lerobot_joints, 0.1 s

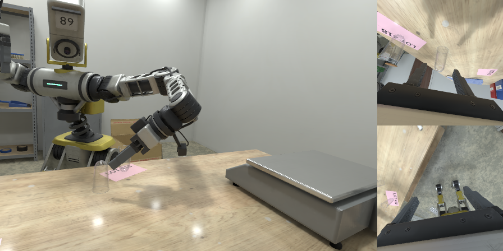R joints 115 0 -72 67 -72 115 -105, 401 45 280, 0 0 -100, 0 -100 0, 110. L joints -49 109 28 57 159 -90 74, 426 482 89, 14 -71 -69, 98 20 -1, 64. Torso joints 355. Camera 935 765 298, -96 -22 -19, -24 97 9
{"right_j1.pos": 115.5, "right_j2.pos": -0.5, "right_j3.pos": -72.3, "right_j4.pos": 66.5, "right_j5.pos": -71.6, "right_j6.pos": 114.8, "right_j7.pos": -104.9, "right_grip.pos": 100, "left_j1.pos": -49.3, "left_j2.pos": 109.4, "left_j3.pos": 27.7, "left_j4.pos": 56.8, "left_j5.pos": 158.5, "left_j6.pos": -90.2, "left_j7.pos": 73.7, "left_grip.pos": 58, "t1.pos": 354.8}

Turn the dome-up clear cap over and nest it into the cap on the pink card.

{"right_j1.pos": 115.5, "right_j2.pos": -0.5, "right_j3.pos": -72.3, "right_j4.pos": 66.5, "right_j5.pos": -71.6, "right_j6.pos": 114.8, "right_j7.pos": -104.9, "right_grip.pos": 100, "left_j1.pos": -50.4, "left_j2.pos": 108.9, "left_j3.pos": 27.6, "left_j4.pos": 62.6, "left_j5.pos": 158.5, "left_j6.pos": -84.3, "left_j7.pos": 74.7, "left_grip.pos": 58, "t1.pos": 354.8}
